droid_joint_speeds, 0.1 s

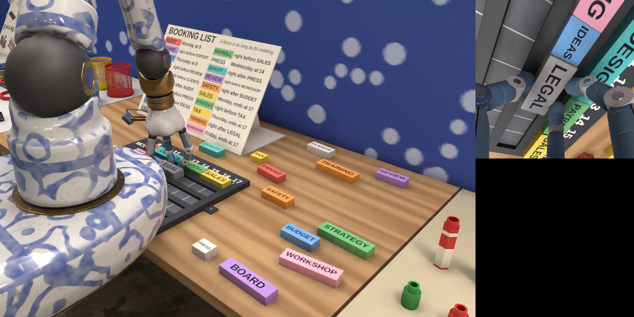R joints -40 38 -10 129 11 9 22, 389 172 36, 12 -2 -99, 99 -2 12, 32, tips 0 -32 147, 17 11 146, -16 11 147. Torso joints 565. Base. Camera -199 -583 514, 66 61 -44, 68 -73 1

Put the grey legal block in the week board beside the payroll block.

[0.00, 0.00, 0.00, 0.00, 0.00, 0.00, 0.00, 0.71, 0.000, -0.009, 0.000, 0.000, 0.000, 0.000, 0.000, 0.000, 0.000, 0.000, 0.000, 0.000, 0.00]
